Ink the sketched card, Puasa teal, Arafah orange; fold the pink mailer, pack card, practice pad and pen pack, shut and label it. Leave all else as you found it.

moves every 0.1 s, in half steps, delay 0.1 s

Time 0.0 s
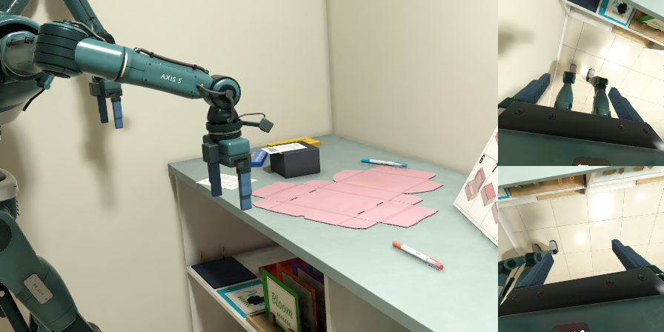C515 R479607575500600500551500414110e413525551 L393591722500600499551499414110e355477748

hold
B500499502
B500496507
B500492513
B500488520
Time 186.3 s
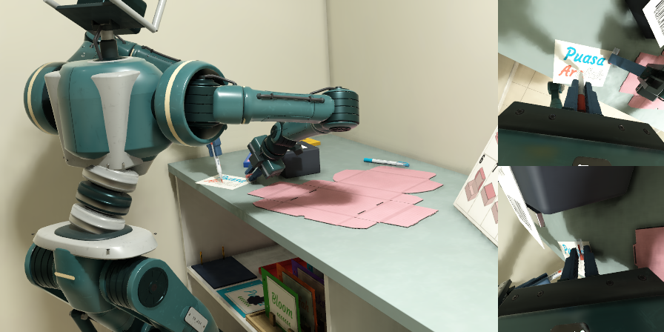C515 R485636725452565559541576450011e540575627 L462620729514598487572480434011e385538745

L493504501
L493504501
L493504501
L493504501
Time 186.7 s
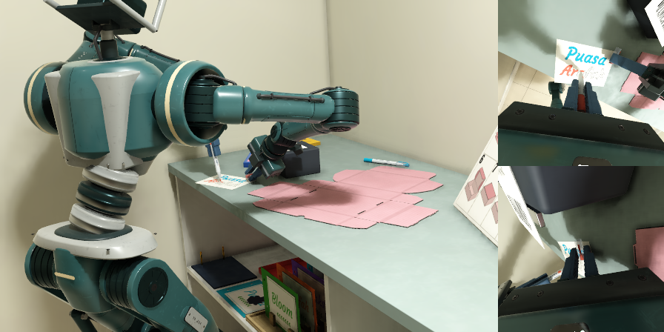C515 R485636725452565559541576450011e540575627 L461620729514598487572481434011e385537745

L493504501
L493504501
L494504500
L493504498
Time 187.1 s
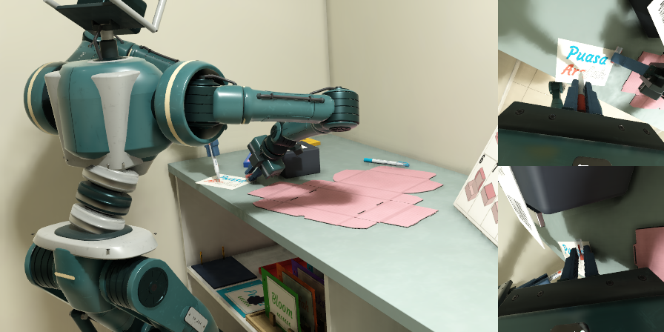C515 R485636725452565559541576450011e540575627 L460620729514598487572481434011e384537745

L493504498
L493504498
L493504498
L494504497
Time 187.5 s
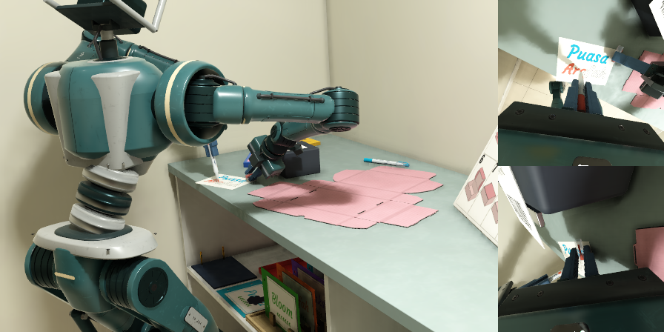C515 R485636725452565559541576450011e540575627 L459620729514598487572481434011e383537745

L494504497
L494504497
L494504497
L494504497
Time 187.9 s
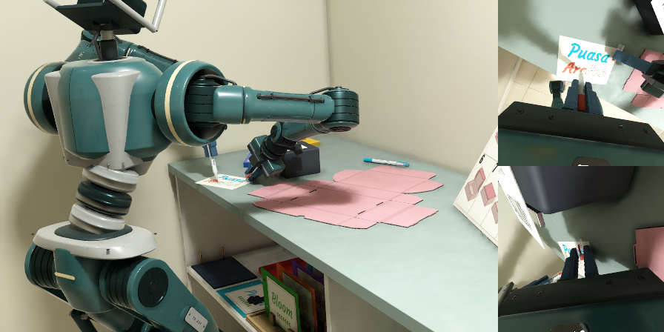C515 R485636725452565559541576450011e540575627 L459620728514598487572481434011e383537745

L494504497
L494504494
L494504494
L496504496
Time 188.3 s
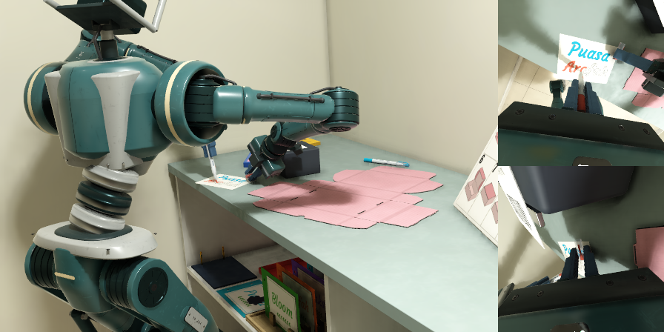C515 R485636725452565559541576450011e540575627 L458620727514598488572481434011e383536745

L496504496
L500504494
L502504493
L503506494
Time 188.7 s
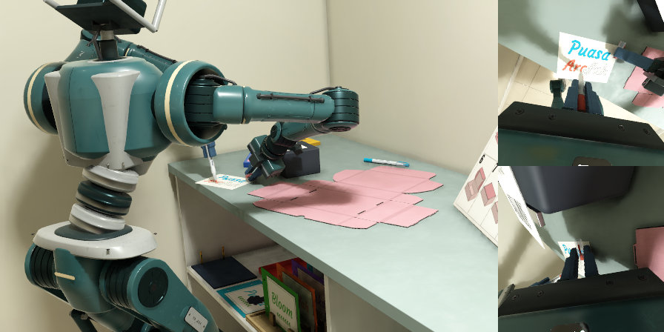C515 R485636725452565559541576450011e540575627 L458620727513598488573482434011e383536745

L504506496
hold
L504506496
L506504497
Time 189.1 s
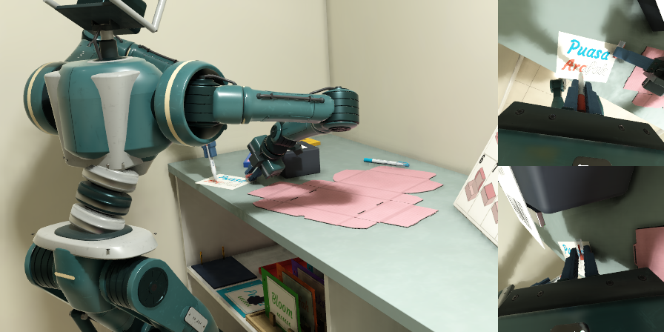C515 R485636725452565559541576450011e540575627 L459620726512598488573483433011e384536745

L507506496
L507506499
L507504499
hold
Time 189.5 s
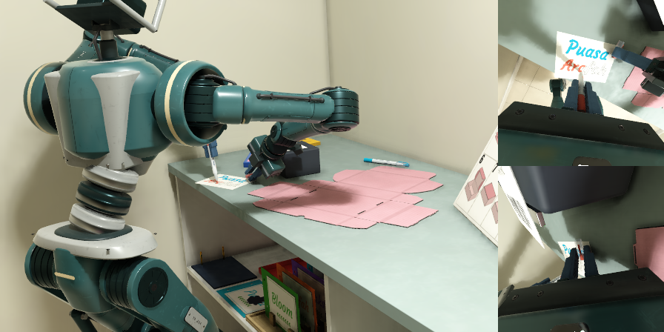C515 R485636725452565559541576450011e540575627 L459620726512598487573482433011e385537745

L506504500
L507504502
L507504502
L507504502
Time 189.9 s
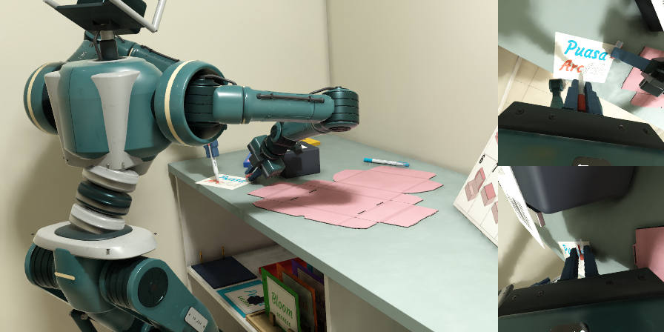C515 R485636725452565559541576450011e540575627 L460620726512598487573482433011e386537745

L506506503
hold
L503504503
L503502503
L503498503
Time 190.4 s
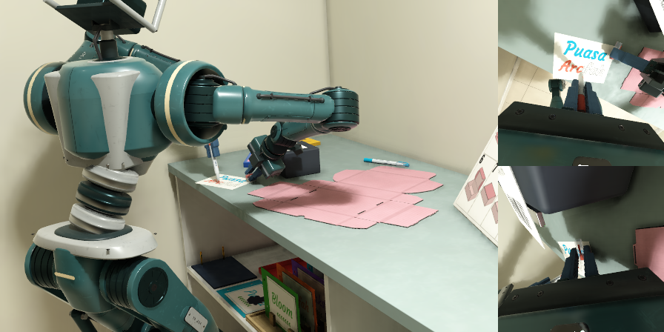C515 R485636725452565559541576450011e540575627 L461620726512598486572482434011e386537745

L507496504
L510494504
L513496505
L511500506
